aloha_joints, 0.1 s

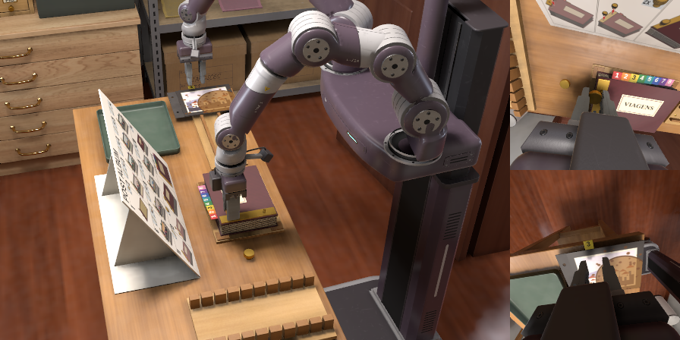R joints 46 45 24 77 1 34 46, 376 -514 925, 0 1 -100, -100 5 0, 28. L joints -14 32 32 86 -1 30 11, 456 94 949, -1 1 -100, -6 -100 -1, 23. Torso joints 794. Base. Camera 842 1343 2129, -26 -73 -63, -95 32 2
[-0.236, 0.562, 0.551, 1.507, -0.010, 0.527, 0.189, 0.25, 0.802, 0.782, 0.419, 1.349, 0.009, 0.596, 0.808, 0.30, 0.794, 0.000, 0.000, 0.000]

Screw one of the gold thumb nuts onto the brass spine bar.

[-0.266, 0.564, 0.556, 1.510, 0.002, 0.519, 0.208, 0.16, 0.801, 0.780, 0.420, 1.350, 0.009, 0.595, 0.808, 0.30, 0.794, 0.000, 0.000, 0.000]
